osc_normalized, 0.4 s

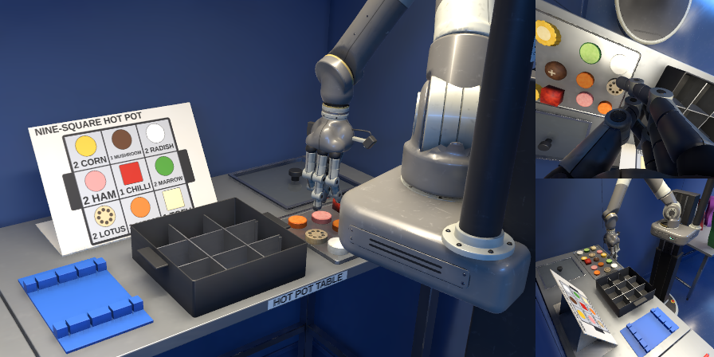R 441 -212 146, -1 6 -100, -9 99 7, 0, tips 0 22 176, 30 -6 177, 0 37 192, -30 -6 177. Base. Camera -329 878 725, 61 -70 -38, -75 -67 3

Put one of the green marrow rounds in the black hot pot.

[-0.159, -0.359, -0.073, 0.024, -0.001, 0.002, 1.00, 0.000, 0.000, 0.000, 0.000, -0.015, -0.018, 0.000, 0.000, 0.000, 0.000, -0.025, -0.028, 0.000, 0.000, 0.000]
